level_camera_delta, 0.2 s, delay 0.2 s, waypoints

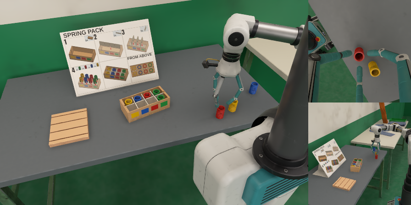R 248 628 696, -1 100 1, 65 0 76, 42, tips 0 -28 199, 24 14 199, -24 14 199. Base. Camera 713, -2 67 74, 100 3 0

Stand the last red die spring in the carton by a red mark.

R506508498500499499501t500500500i500500500m500501500 B500500499
